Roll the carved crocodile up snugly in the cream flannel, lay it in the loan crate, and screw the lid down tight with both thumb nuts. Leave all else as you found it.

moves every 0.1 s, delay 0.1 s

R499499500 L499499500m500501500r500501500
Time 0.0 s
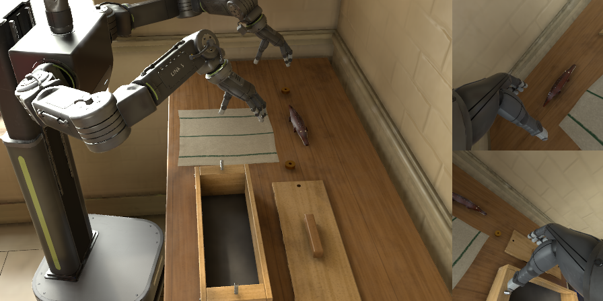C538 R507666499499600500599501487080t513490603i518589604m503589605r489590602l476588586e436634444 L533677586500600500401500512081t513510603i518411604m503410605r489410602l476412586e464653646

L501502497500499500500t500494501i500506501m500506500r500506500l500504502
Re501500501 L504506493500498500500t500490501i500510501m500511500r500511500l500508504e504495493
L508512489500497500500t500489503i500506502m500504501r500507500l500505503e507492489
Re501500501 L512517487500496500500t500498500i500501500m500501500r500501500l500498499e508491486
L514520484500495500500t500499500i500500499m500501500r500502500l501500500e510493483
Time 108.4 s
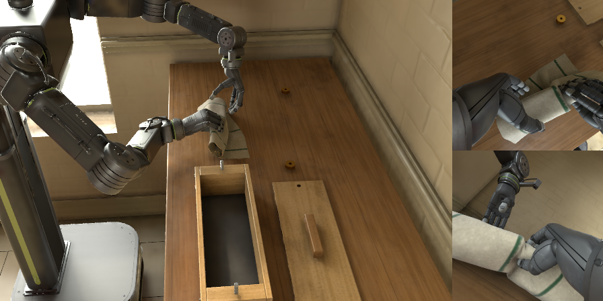C538 R493708545577557528557418507007t512523604i518548606m504538604r490539602l476543591e433677460 L495702566440569461425434499066t513500604i517422605m503421605r489421602l477421590e441647625

L498503500501500501500t500507500i500493500m500493500r500493500l499494497e502498495
L497505499t500510499i500490499m500489500r500492500l500494497e503497494
L498506499501500502500l500494497e503496493
L498506499i500496499r500495500l499494497
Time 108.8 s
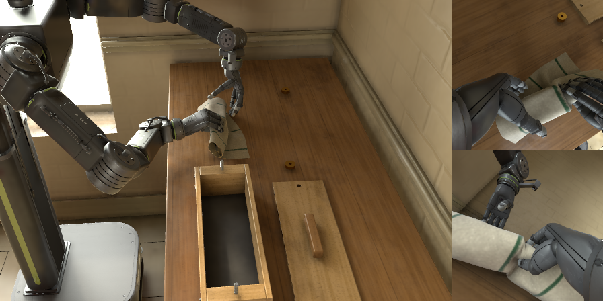C538 R493708545577557529557418507007t512523604i518548606m504538604r490539602l476543591e433677460 L495704565439569461426433498081t513509604i518412605m503411605r489413602l477417588e441646624

L498507500501500502500
L498507500
L497508501501500502500
L498507500
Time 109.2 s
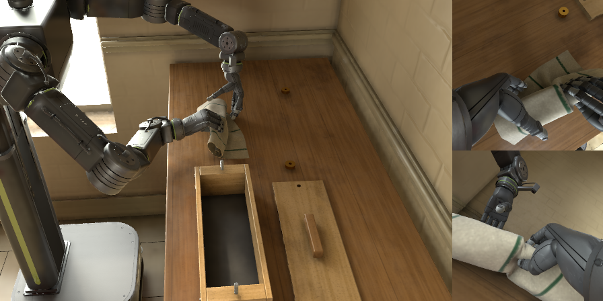C538 R493708545577557528557418507007t512523604i518548606m504538604r490539602l477543591e433677460 L494706565437568462427431498081t513510603i518410604m503410605r489410602l476412586e442646623

L498507500501500502500
L498506499
L498506499501500501500
hold
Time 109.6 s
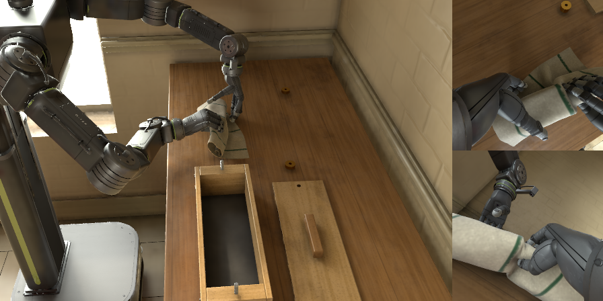C538 R493708545577557528557418507007t512523604i518548606m504538604r490539602l477543591e433677460 L494709565436567463428430497081t513510603i518410604m503410605r489410602l476412586e442648621

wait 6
L498500500
hold
hold
L499500500
hold
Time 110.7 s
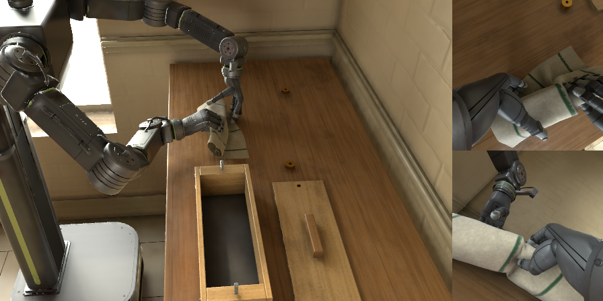C538 R493708545577557528557418507007t512523604i518548606m504538604r490539602l477543591e433677460 L494710565436567463429430497081t513510603i518410604m503410605r489410602l476412586e442648621

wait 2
R499500500500500504500
R499500501499500507500
R499499502499500511500 L498500500
R500499502498500514500
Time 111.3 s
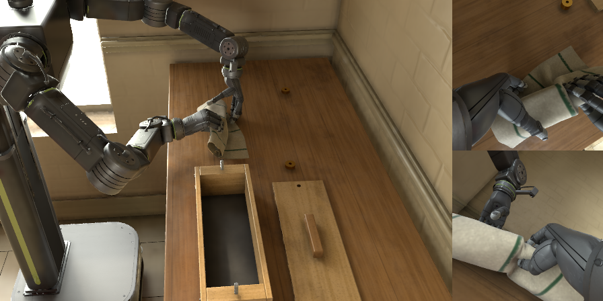C538 R493709545574562528562422508007t512524604i518548606m504538604r490539602l477543591e433677460 L494710565436567463429430497081t513510603i518410604m503410605r489410602l476412586e442648621

R500499502498500516500e507487499
R500499502498500518500t502514497
R499499503498500519500 L499500500
R499500503498500520500
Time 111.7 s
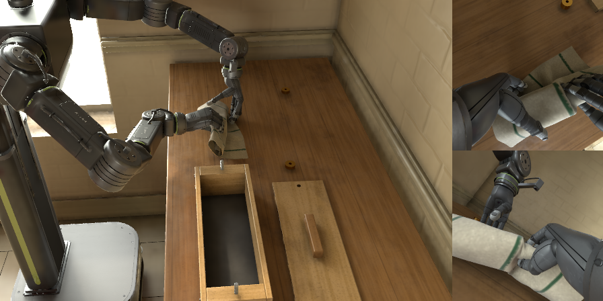C538 R493709545563573527574433509006t512524604i518548606m504538604r490539602l477543591e436673459 L494710565436567463429430497081t513510603i518410604m503410605r489410602l476412586e442648621

R499500503497500521500
R499500503497500521500
R500500503497500521500e513482504
R500500503498499521500
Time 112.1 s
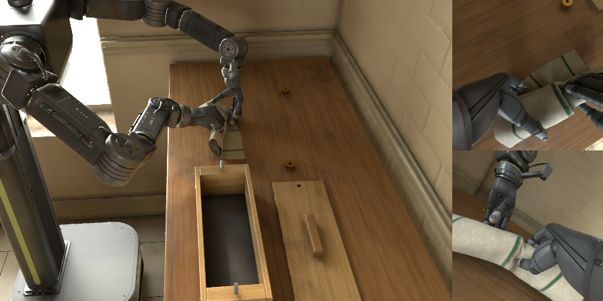C538 R492710546542588524588455511006t512524604i518548606m504538604r490539602l477543591e439669460 L494710565436567463428430497081t513510603i518410604m503410605r489410602l476412586e442648620

R500501503498499521500
R500500503498500520500
R500500503498500518500 L499500500
R500499502498500517500
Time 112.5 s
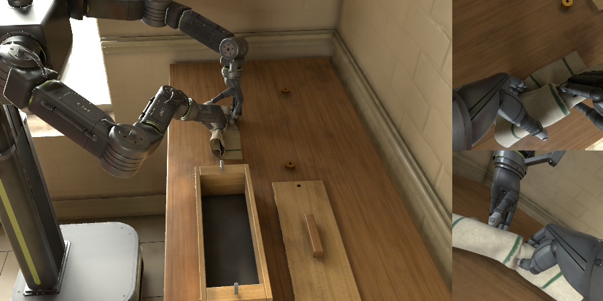C538 R492711547524595522596473512006t512524604i518548606m504538604r490539602l477543591e442664462 L494710565436567463428430497081t513510603i518410604m503410605r489410602l476412586e442648620

R499500502498500515500 Lr501499500
R499500501498500513500
R499500501t501514496 Lr500498499
hold
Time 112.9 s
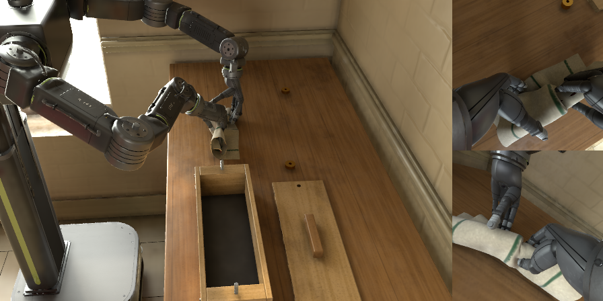C538 R491712548508598520599490512006t512524604i518548606m504538604r490539602l477543591e444661463 L494710565436567463428430497081t513510603i518410604m503410605r490411603l476412586e442648620

hold
Lr500497500
hold
hold
R499499500500500499500
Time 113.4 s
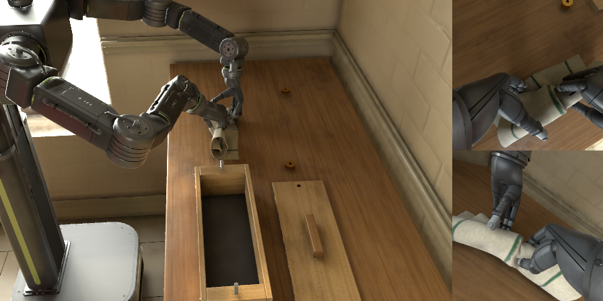C538 R491712548506598520599492512005t512525604i518548606m504538604r490539602l477543591e444661464 L494710565436567463428430497081t513510603i518410604m503410605r490411603l476412586e442648620

R498500500501500497500 Lr499497499
R497501499501500495500 L498500500r499497498
R497503498501500492500e497504496
R496504498501500490500
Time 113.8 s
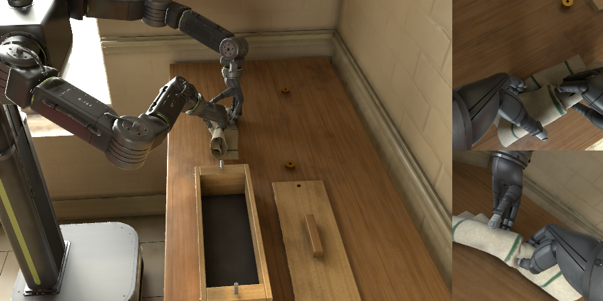C538 R491712547510597520598487512005t512525604i518548606m504538604r490539602l477543591e444662463 L494710565436567463428430497081t513510603i518410604m503410605r490410602l476412586e442648620

R495504498502500489500 Lr499497499
R494504499502500489500
R494504499502500488500 L499499500
R495504499502500487500
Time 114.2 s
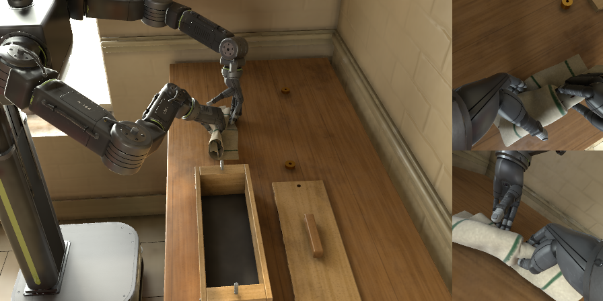C538 R490714547524595522596473512005t512525604i518548606m504538604r490539602l477543591e442665461 L494710565436567463428430497081t513510603i518410604m503410605r490410602l476412586e442648621

R495505499502500487500 Lr499497500
R495505499502500488500 L499500500
R494504498501500489500
R495504498501500490500
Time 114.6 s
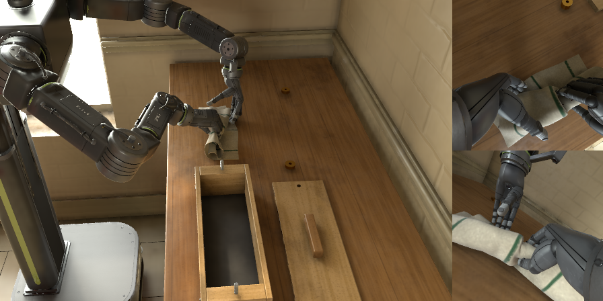C538 R489715547536590524591461511005t512525604i518548606m504538604r490539602l477543591e439669460 L494710565436567463428430497081t513510603i518410604m503410605r489410602l476412586e442648620

R496503498501500491500
R497502499501500493500 L498500500
hold
R498500500
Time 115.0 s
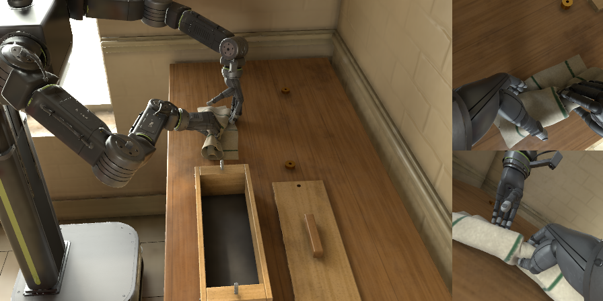C538 R489716546542587524588454511005t512525604i518548606m504538604r490539602l477543591e437672460 L494710565436567463428430497081t513510603i518410604m503410605r489410603l476412586e442648621

Lr500497499
hold
L499499500
Lr499497498
L499500500
R500499500
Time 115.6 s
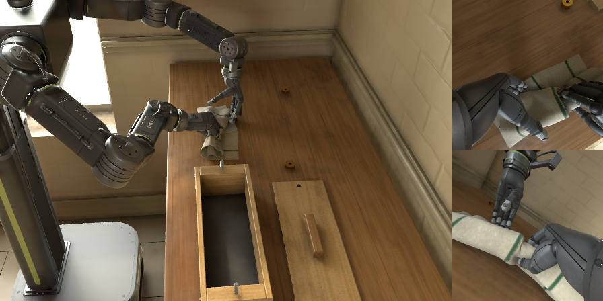C538 R489716546543587524588454511005t512525604i518548606m504538604r490539602l477543591e437672460 L494710565436567463428430497081t513510603i518410604m503410605r489409601l476412586e442648620

hold
Lr500498500
hold
Lr500499500
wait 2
L498499500
hold
L498500500r500499500
Rt501512497i499490497r500501501l500501501
Rt501500501i500503501m499513504r498514504l497511503
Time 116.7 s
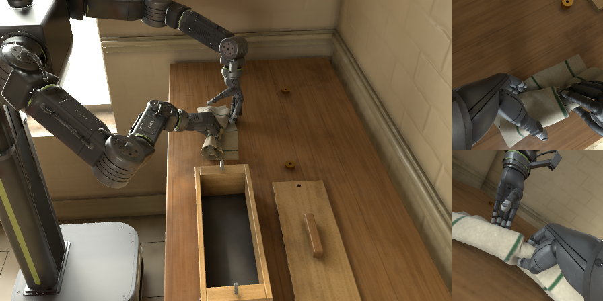C538 R489716546543587524588454511005t512525604i518548606m504538604r490539602l476543592e437672460 L494710565436567463428430497081t513510603i518410604m503410605r490409602l476412586e442648621

Rt501482503i500524502m499537505r498532504l497529501
Rt501468501i501537499m500546502r500545500l499537496 Lr499500500
Rt501469498i500532497r500532498l502527494
Rt500479496i500520496r502517497l502514495
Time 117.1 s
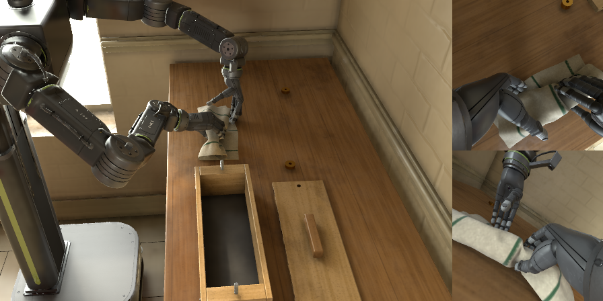C538 R489716546543587524588454511058t513506607i518576608m503577609r488576606l474575592e437672460 L494710565436567463428430497081t513510603i518410604m503410605r490410602l476412586e442648621

Rt499482495m500508497r501509497l502509495
Rt499483495l502506497
R499503500t499483495l501504498 Lr499499501
Rt499484495
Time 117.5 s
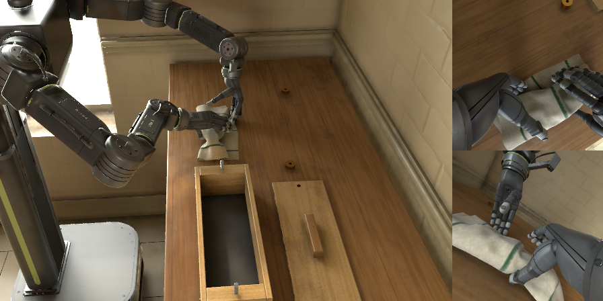C538 R489715546543587525588454511080t513495604i518589604m503589605r489590602l476588586e437672460 L494710565436567463428430497081t513510603i518410604m503410605r490410602l476412586e442648621

Rt499484494
Rt499485493 L499500500
Rt499486493 Lr499499499
hold
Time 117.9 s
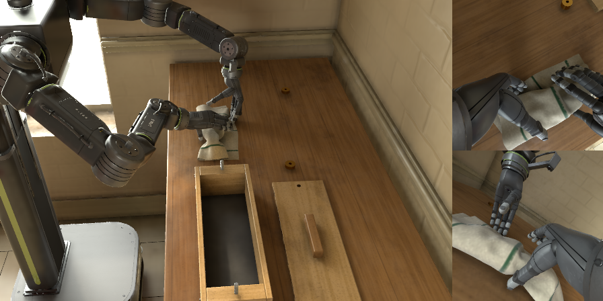C538 R489715546542587524588454511080t514487602i518589604m503589605r489590602l476588586e437671460 L494710565436568463428430497081t513510603i518410604m503410605r490410603l476412586e442648620

Rt498493497
R497501499t498496498
R496500499t498497499 L498499500r500498499
R496497498t498498499e501497499 L498495500500500498500
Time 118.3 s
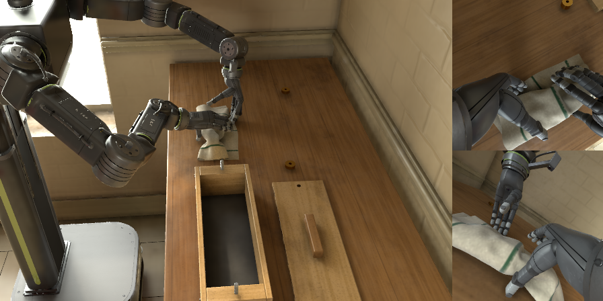C538 R489715546542587524588454511080t513483600i518589604m503589605r489590602l476588586e437671460 L494710565436567463428430497081t513510603i518410604m503410605r489410602l476412586e442648620

R495494498t498500500 L498490499500500496500
R494490497t498501500 L499486499500500494500
R492487497t500505502 L498485499501500493500r500501500
R492485496t501506503 L498488501501500492500
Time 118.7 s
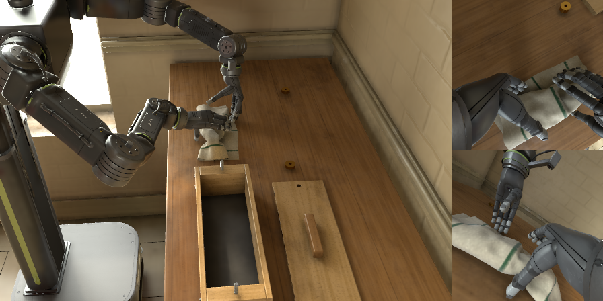C538 R487713545542587524588454511080t511484601i518589604m503589605r489590602l476588586e437670458 L494707565440571463425434497081t513510603i518411604m503410605r489409602l476412586e441646624

R493486496 L498491501501500491500
R496490497499499503500 L497495501501501490500
R499494498499498507500 L497497501500501489500
R501496499499497511500 L496499500501502489500
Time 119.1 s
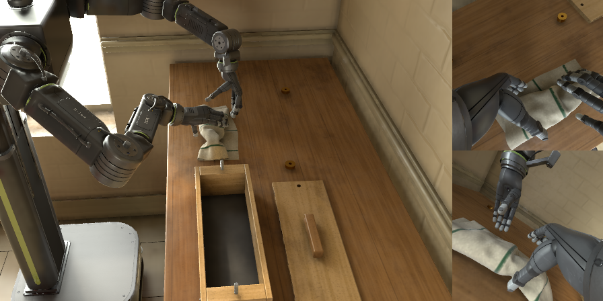C538 R486709544540588524589456512080t512489603i518589604m503589605r489590602l476588586e437668457 L494705565448577464418443496081t513510603i518411604m503410605r489410602l476412586e440644628

R503496499499496513500 L496499500501503489500
R504496498498496515500e509479498 L495499500501504489500
R505496498498495517500 L494498500501505489500
R505496498497495519500 L494498500501505489500
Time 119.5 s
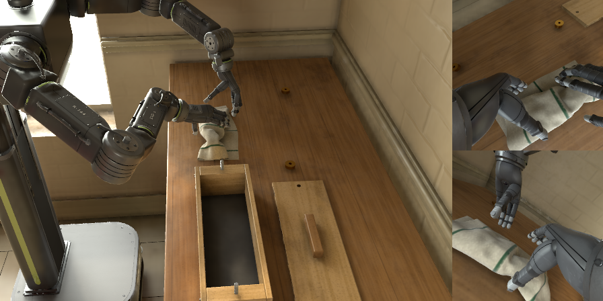C538 R487709544525594524594471517080t512489603i518589604m503589605r489590602l476588586e439662455 L493705565456584467411454499081t513510603i518411604m503410605r489410602l476412586e438643632

R505496498497495519500 L493499500501506490500
R506495499498495519500 L493499500501506490500
R506495499498495519500 L493499501502507491500e496495508
R506495499498495519500 L493499501502507491500
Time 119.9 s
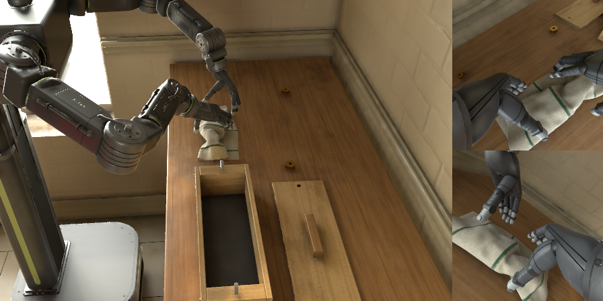C538 R488708543505597522597490522080t512489603i518589604m503589605r489590602l476588586e442656456 L492705566463588470407463504081t513510603i518411604m503410605r489410602l476412586e436642636

R505496499498495519500 L493499501502507491500
R505496499498495518500 L493500501502507492500
R504496499498495516500 L493499501502507493500
R504496499498496514500e508488510 L493500501502507494500
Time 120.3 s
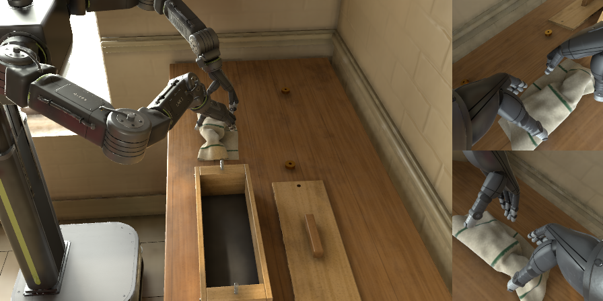C538 R489707543482596519595513528080t512489603i518589604m503589605r489590602l476588586e445651458 L490705566471593476404473511081t513510603i518411604m503410605r489410602l476412586e435641638

R502497500499497511500e507490509 L494500501501506495500
R502497500499498507500e505493507
R500498500
hold
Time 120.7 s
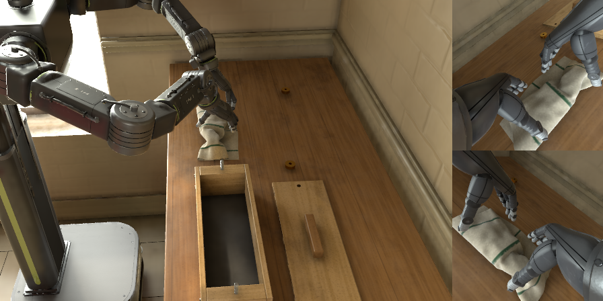C538 R490706543472594518593522530080t512489603i518589604m503589605r489590602l476588586e447649460 L489706567474594478404477516081t513510603i518411604m503410605r489410602l476412586e434641640

hold
hold
R499502500 L502501500
R500504499 L504503500
R500507499 L506506500
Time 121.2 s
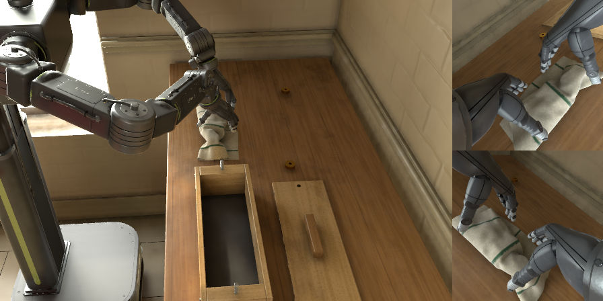C538 R490706543471594517593523530080t512489603i518589604m503589605r489590602l476588586e447649460 L489706567473594478404477516081t513510603i518411604m503410605r489410602l476412586e434641639

R500508498 L507508500501500499500
R499510498 L506509500
R499511498 L504510501
R499511498500500501500 L503511501
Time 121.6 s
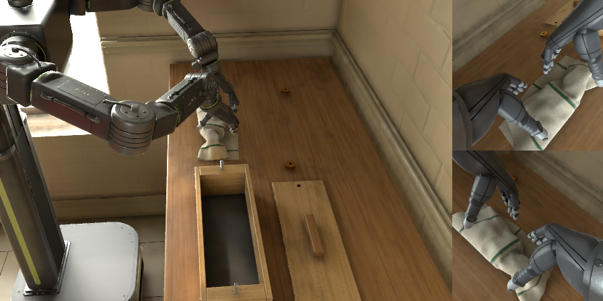C538 R490709542471594517592523530080t512489603i518589604m503589605r489590602l476588586e447650461 L492708567474594479404477516081t513510603i518411604m503410605r489410602l476412586e435643638

R500511498 L501512500
R499510499 L500511500
R498510499 L498511500
R496509499 L496509500
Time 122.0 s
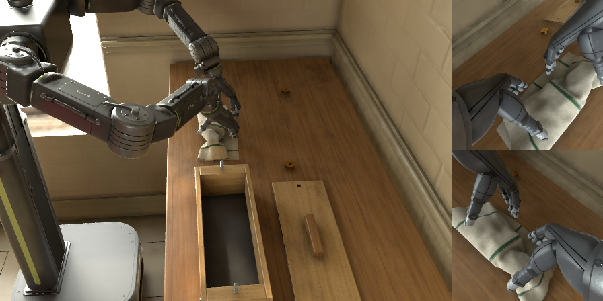C538 R490713542470594517592524531080t512489603i518589604m503589605r489590602l476588586e446652461 L492712567474594479404477516081t513510603i518411604m503410605r489410602l476412586e435645637

R495507498 L495507500
R495504499 L495504500
R495501499 L494501500
R494500499 L492499499
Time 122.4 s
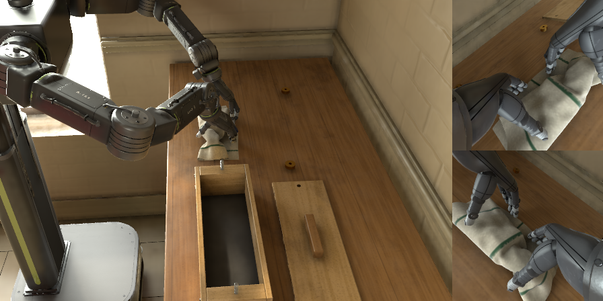C538 R489715541470594517592524531080t512489603i518589604m503589605r489590602l476588586e446653460 L491715567474594479404477516081t513510603i518411604m503410605r489410602l476412586e435646637

R494500499 L491499499
R493500499 L490499499
R492500499 L489500500
R492500499 L489500500
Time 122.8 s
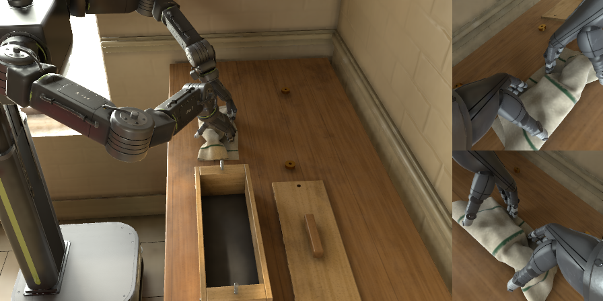C538 R488715541470594517592523531080t512489603i518589604m503589605r489590602l476588586e445653459 L489715567474594479404477516081t513510603i518411604m503410605r489410602l476412586e434646638

R492499499 L488500500e498497504
R492499499 L488500500
R492499499 L488499500
R493499499 L489499500
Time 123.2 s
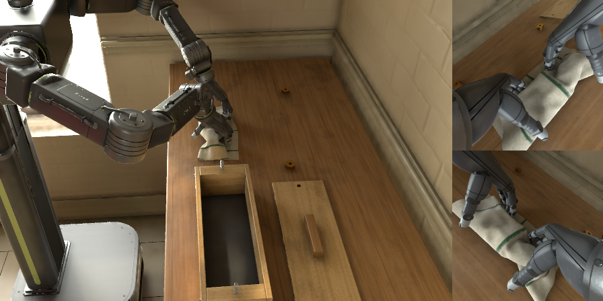C538 R485715541470594517592523530080t512489603i518589604m503589605r489590602l476588586e445654458 L485715567474594479404477516081t513510603i518411604m503410605r489410602l476412586e433645640

R493500499 L491499499
R495500499 L492499499
R495500499 L494499499
hold
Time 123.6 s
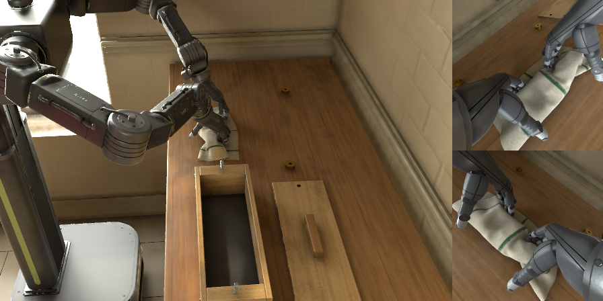C538 R484715540470594517592523530080t512489603i518589604m503589605r489590602l476588586e444654457 L483715566474594479404477516081t513510603i518411604m503410605r489410602l476412586e432645641

L497499500
hold
R499499500
hold
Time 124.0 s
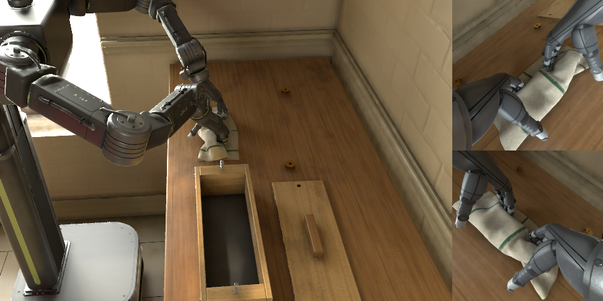C538 R483715540470594517592524530080t512489603i518589604m503589605r489590602l476588586e444654457 L482715566474594479404477516081t513510603i518411604m503410605r489410602l476412586e432645641

hold
R499500500 L499501500
R499501500 L499502500
R499502500 L499504500
R499503500 L499504500
R499503500 L499503500
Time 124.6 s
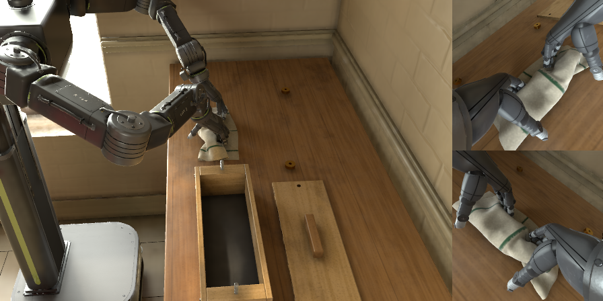C538 R483716540470594517592524531080t512489603i518589604m503589605r489590602l476588586e444654457 L482715566474594479404477516081t513510603i518411604m503410605r489410602l476412586e432646641

L499502500
R499502500 L499502500
hold
R499501500
